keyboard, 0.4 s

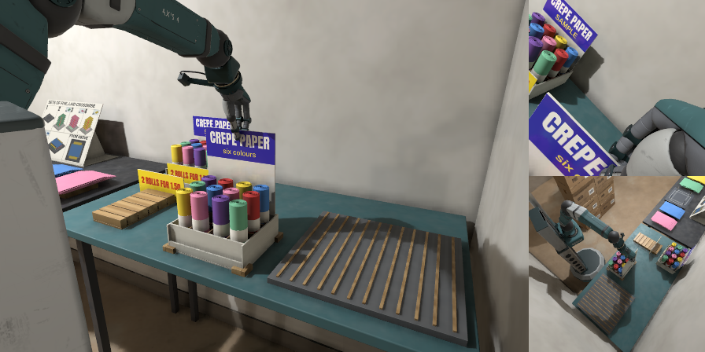R -66 173 840, 3 100 5, 40 -6 92, 0, tips 14 41 124, 20 53 124, 5 53 125. Base. Camera 432, 0 32 95, 100 0 0

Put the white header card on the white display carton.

> f10 thumb 1 1 0
